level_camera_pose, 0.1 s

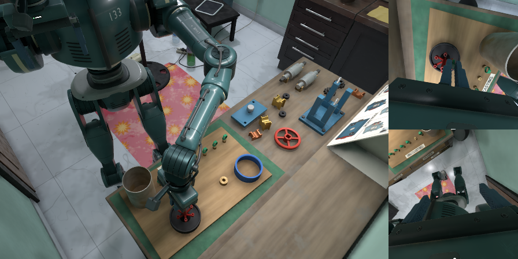R -317 388 510, 0 100 0, -90 0 -43, 110. L -47 703 276, -8 99 -6, -61 0 79, 8. Base. Camera 808, 0 80 60, 100 -1 0
R421597377500600500410500457110 L488676319492599494439500579008 B500500500

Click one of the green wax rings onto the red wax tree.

L488676319492599493438500578023
